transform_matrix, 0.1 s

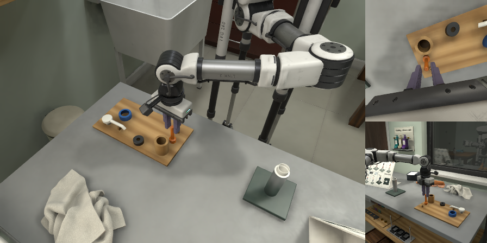R 658 -22 83, 0 0 -100, 1 -100 0, 24. Base. Camera 1050 299 678, -54 -39 -75, -59 80 1
matrix: 1.000 0.010 -0.004 0.658 0.010 -1.000 0.000 -0.022 -0.004 0.000 -1.000 0.083; gripper: 0.024
base: 0.000 0.000 0.000

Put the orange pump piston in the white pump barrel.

matrix: 1.000 0.010 -0.002 0.658 0.010 -1.000 0.000 -0.022 -0.002 0.000 -1.000 0.077
